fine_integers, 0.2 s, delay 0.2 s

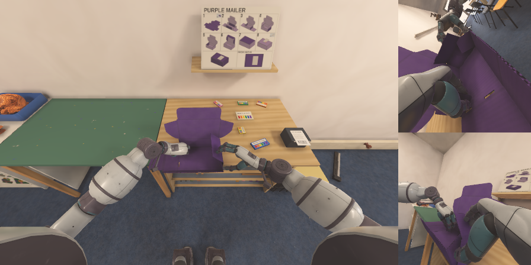R 456 -130 901, 16 73 -67, 63 45 63, 78, tips 21 10 153, 30 110 154, 6 107 154. L 552 102 826, 46 -4 -89, -15 98 -12, 0, tips 24 -48 152, 31 -66 154, 7 -64 154. Base. Head 0 50. Camera 103 0 1543, 64 0 -77, 0 -100 0
45589,-12990,90078,-10251,-25548,-12062,7776,2135,1032,15309,2972,11038,15413,565,10657,15433,55208,10197,82578,-2351,26554,-1123,0,2404,-4849,15163,3107,-6617,15368,698,-6367,15374,0,0,0,-6,8738

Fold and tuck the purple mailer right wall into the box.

44432,-11943,89570,-13157,-24059,-12703,8788,2133,520,15327,2981,11426,15400,560,11317,15435,55151,10196,81026,-2266,26664,-959,0,2546,-7645,13953,2909,-4767,14530,705,-5483,14917,16,5,2,-6,8738
